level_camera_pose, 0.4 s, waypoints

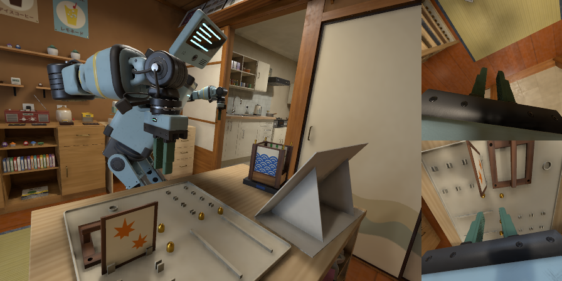R -97 153 423, 0 100 0, -69 0 73, 30. L 78 121 1528, 0 100 0, -3 0 100, 20. Base. Camera 360, 2 19 98, 100 -9 0
R476538356500600500431500573030 L519530632500600500497500600020 B500500500

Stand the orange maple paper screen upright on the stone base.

R464545340499600500433500574030 L520530632
